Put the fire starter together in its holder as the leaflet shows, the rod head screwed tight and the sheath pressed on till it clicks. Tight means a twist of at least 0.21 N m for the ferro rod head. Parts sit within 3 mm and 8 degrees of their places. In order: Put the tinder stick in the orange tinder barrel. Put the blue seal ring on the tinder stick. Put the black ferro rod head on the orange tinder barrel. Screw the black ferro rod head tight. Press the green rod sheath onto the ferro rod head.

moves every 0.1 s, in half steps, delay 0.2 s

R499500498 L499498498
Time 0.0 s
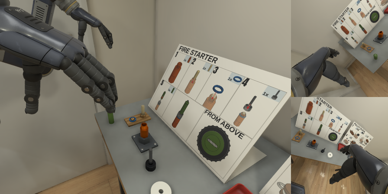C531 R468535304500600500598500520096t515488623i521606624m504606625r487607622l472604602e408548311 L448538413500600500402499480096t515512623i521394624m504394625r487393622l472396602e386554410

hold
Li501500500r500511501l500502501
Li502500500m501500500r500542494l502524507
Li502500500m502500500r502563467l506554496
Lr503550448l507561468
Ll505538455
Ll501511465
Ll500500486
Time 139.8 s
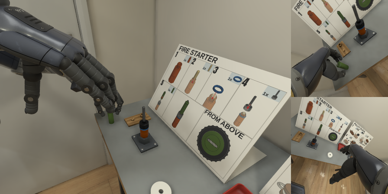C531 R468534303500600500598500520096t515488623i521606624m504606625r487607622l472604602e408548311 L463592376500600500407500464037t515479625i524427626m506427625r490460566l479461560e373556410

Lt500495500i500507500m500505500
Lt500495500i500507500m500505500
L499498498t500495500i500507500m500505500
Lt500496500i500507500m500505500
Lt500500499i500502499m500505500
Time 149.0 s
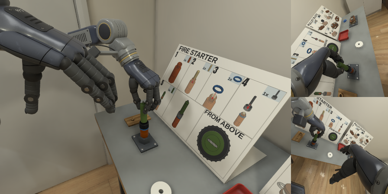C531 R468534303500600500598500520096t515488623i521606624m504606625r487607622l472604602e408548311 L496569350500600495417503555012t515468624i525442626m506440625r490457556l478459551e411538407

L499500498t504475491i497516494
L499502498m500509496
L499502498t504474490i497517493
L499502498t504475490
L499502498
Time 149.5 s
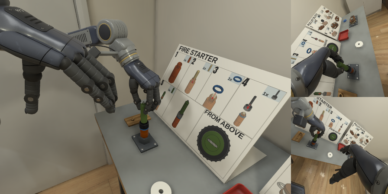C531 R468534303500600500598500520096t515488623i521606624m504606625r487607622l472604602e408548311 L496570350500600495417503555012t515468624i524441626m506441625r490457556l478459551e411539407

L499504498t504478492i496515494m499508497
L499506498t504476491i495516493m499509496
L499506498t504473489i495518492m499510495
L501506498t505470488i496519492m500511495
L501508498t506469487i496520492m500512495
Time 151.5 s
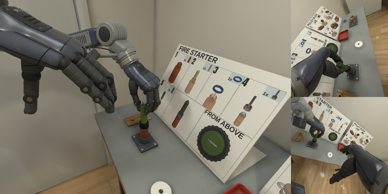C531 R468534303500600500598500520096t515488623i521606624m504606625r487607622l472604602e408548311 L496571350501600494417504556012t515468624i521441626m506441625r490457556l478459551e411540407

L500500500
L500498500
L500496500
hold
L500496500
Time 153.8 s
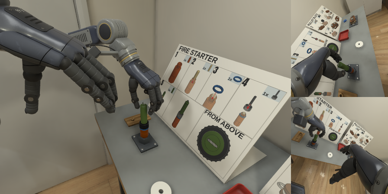C531 R468534303500600500598500520096t515488623i521606624m504606625r487607622l472604602e408548311 L497569350500600495417503555039t514480625i522425626m506427625r490459560l478460555e411539407

Lr500500502l500500502
Lr500500502
Lr500500502
Lr500500502l501500501
hold
Lr500501501
Lt501503500i500497500m500496500r500501501
L499494498t501511500i500488500m500488500
L499490498500498500500t500519500i500481500m500480500
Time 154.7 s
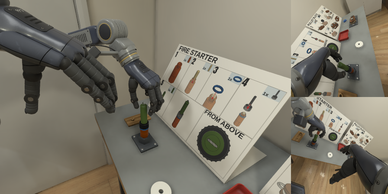C531 R468534303500600500598500520096t515488623i521606624m504606625r487607622l472604602e408548311 L496569350500600495417503555042t515482625i523425626m506425625r490460565l479460559e411539407

L497482497500496500500t500522500i500476499m500476500l500501501
L496474499502496501500t500521498m500480500
L498464499502494501500e509474505
L498458499502492501500i500495499e508470507
L495452503502492501500
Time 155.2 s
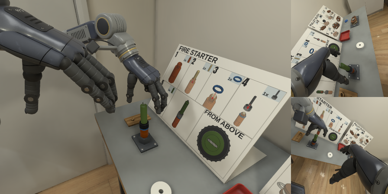C531 R468534303500600500598500520096t515488623i521606624m504606625r487607622l472604602e408548311 L496564350500600495415502552096t515510624i523397625m506395626r490460566l479461560e413535408

L489450507502492501500
L481450515502490501500
L474454524502490501500
L468462530502490501500
L464470537502490501500e465486525
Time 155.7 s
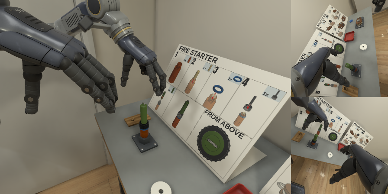C531 R468534303500600500598500520096t515488623i521606624m504606625r487607622l472604602e408548311 L493551354500600497410501544096t515512623i523394624m506394626r490460566l479461560e412529411

L460480543502490501500e459490525
L460484544502488501500
L458488542502488501500
L459492540502490501500
L460496536502490501500
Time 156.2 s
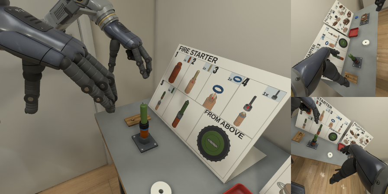C531 R468534304500600500598500520096t515488623i521606624m504606625r487607622l472604602e408548311 L482545366500600498406501534096t515512623i523394624m506394626r490460566l479461560e400527418

L463496535502492501500
L468496532502492501500e463500512
L471496529502492501500e466498511
L474498524502494501500e471502506
L478498518500496500500e476504503
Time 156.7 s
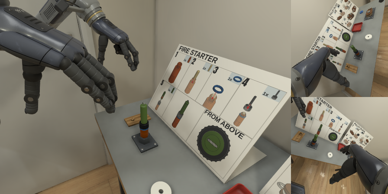C531 R468534303500600500598500520096t515488623i521606624m504606625r487607622l472604602e408548311 L473545377500600500404500526096t515512623i523394624m506394626r490460566l479461560e389528421

L484498512499496502500
L489498507
hold
hold
hold
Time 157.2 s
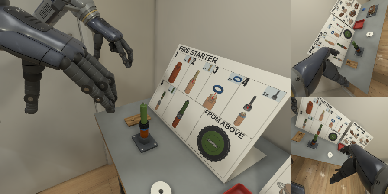C531 R468534303500600500598500520096t515488623i521606624m504606625r487607622l472604602e408548311 L469544380499600499403500524096t515512623i523394624m506394626r490460566l479461560e385529422

hold
hold
hold
hold
hold
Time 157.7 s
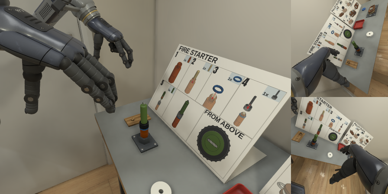C531 R468534303500600500598500520096t515488623i521606624m504606625r487607622l472604602e408548311 L469544380499600500403499524096t515512623i523394624m506394626r490460566l479461560e385529422

hold
hold
hold
hold
hold
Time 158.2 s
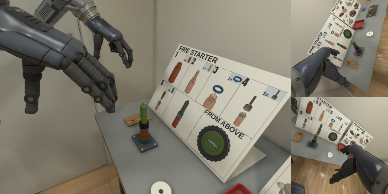C531 R468534303500600500598500520096t515488623i521606624m504606625r487607622l472604602e408548311 L469544380499600500403499524096t515512623i523394624m506394626r490460566l479461560e385529422

done
